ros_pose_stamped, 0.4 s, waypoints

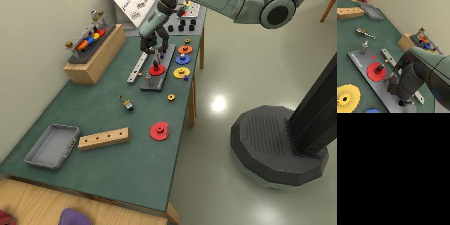R 694 40 899, 0 0 -100, 94 34 0, 3, tips 22 39 128, 24 70 131, 8 53 78, -13 51 69. Base. Camera 448 664 1310, 24 -58 -78, -97 -20 -15
pose: {position: {x: 0.6945, y: 0.0399, z: 0.8990}, orientation: {x: -0.573, y: -0.819, z: 0.001, w: 0.001}}
gripper: {position: 0.0034}
thumb: {thumb_x: 0.0224, thumb_y: 0.0393, thumb_z: 0.1284}
index: {index_x: 0.0242, index_y: 0.0703, index_z: 0.1305}
middle: {middle_x: 0.0081, middle_y: 0.0532, middle_z: 0.0780}
ring: {ring_x: -0.0135, ring_y: 0.0511, ring_z: 0.0695}
base: {forward: 0.0000, left: 0.0000, turn_left: 0.000}

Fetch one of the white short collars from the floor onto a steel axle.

pose: {position: {x: 0.6928, y: 0.0393, z: 0.8980}, orientation: {x: -0.573, y: -0.819, z: 0.001, w: 0.001}}
gripper: {position: 0.0000}
thumb: {thumb_x: 0.0221, thumb_y: 0.0430, thumb_z: 0.1277}
index: {index_x: 0.0246, index_y: 0.0663, index_z: 0.1286}
middle: {middle_x: 0.0081, middle_y: 0.0527, middle_z: 0.0787}
ring: {ring_x: -0.0135, ring_y: 0.0512, ring_z: 0.0695}
base: {forward: 0.0001, left: 0.0000, turn_left: 0.000}
